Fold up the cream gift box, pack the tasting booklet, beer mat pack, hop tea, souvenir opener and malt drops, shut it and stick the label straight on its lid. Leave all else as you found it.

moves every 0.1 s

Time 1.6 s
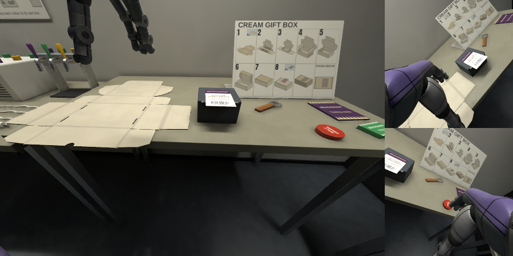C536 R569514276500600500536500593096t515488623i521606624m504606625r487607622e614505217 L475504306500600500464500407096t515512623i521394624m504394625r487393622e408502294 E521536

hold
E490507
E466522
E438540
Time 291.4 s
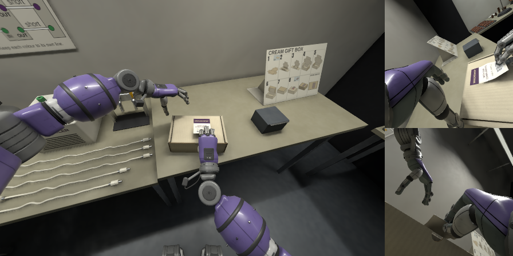C550 R511603331501537593500407537000t515540624i521550625m505551624r487547621e564605223 L486594360526596513415529456088t515505625i521402626m504402625r487401622e407552285 E500550

R500500503500502500500 L554501498500499500500e525498518
R499500503 L554502498e527496518
L552501497
L550503497501499500500
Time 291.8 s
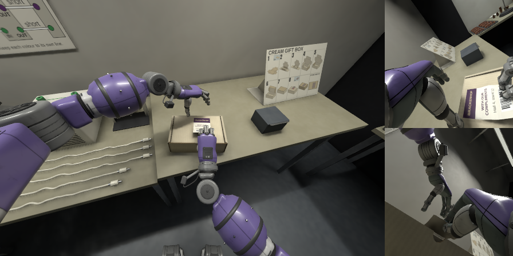C550 R511603332503537593501407537000t515540624i521550625m505551624r487547621e562606224 L509595359526596513416529455088t515505625i521402626m504402625r487401622e420551293 E500550

L545514497
L537524497500499500500
Rm500497499 L520523498
L506513500
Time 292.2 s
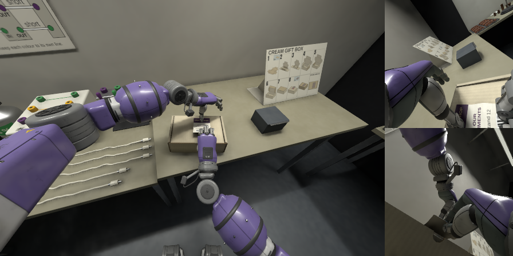C550 R511603332503537593501407537000t515540624i521550625m505551625r487547621e562606224 L522602358526596514416529454089t515505624i521402626m504402625r487401622e431555296 E500550

hold
L498505499
hold
Lt501499500
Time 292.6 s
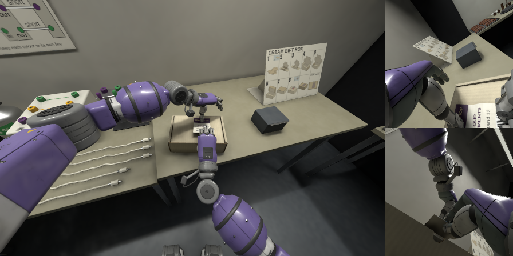C550 R511603332503537593501407537000t515539624i521550625m504551625r487547621e562606224 L522602358525596514416529454088t514505625i521402626m504402625r487401622e432555296 E500550

Rt501506498i500494498m500498499 L499505500
Rt500502500i500498500m500499500 L499508500
R500499500t500499500i500501500m500501500r500501500 L499510500
R500497501t500499500r500502500
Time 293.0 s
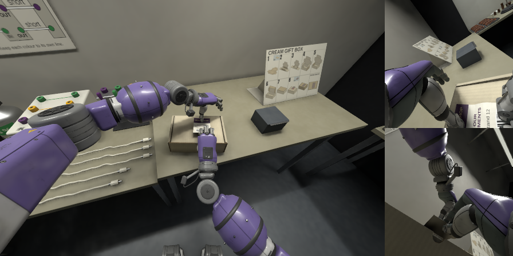C550 R511603332503537593501407537000t515538624i521551626m504552625r487547621e563606224 L522603359525596514416528454089t515505624i521402626m504402625r487401622e432555297 E500550

R500495502t500498500i500502500m500502500r500503500
R500496502t500498500i500503500m500503500r500503500 L499510499
Rt500495500i500508500m500508500r500507500
Rt501488499i500514500m500512500r500511500 L499510499
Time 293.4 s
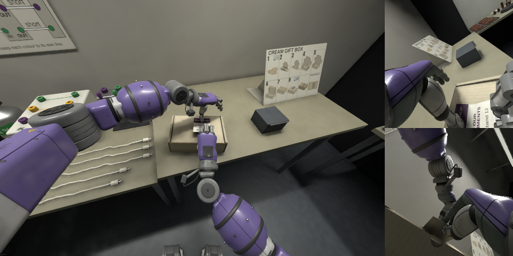C550 R511601333503537593501407537009t515533624i521557625m504558625r487553620e562606224 L522603359524596514416528454088t515505624i521402626m504402625r487401622e432555297 E500550

Rt501487499m500511500r500515501
Rt501489499i500507500m500506501
Rt500494500
Rt500497500
